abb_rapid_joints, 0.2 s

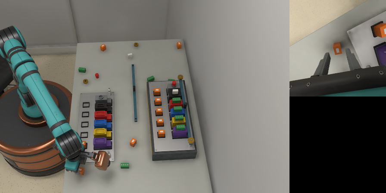R joints 65 13 92 0 75 -44, 362 -652 64, 0 0 -100, 36 93 0, 42. Camera 549 -1245 1338, 10 58 -81, 98 -17 0
MoveAbsJ [65.2,12.6,92.5,0.2,74.7,-44.1], vmax, fine, tool0;
g_MoveTo 41.8;

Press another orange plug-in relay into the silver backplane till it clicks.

MoveAbsJ [65.3,12.6,92.6,0.2,74.6,-44.2], vmax, fine, tool0;
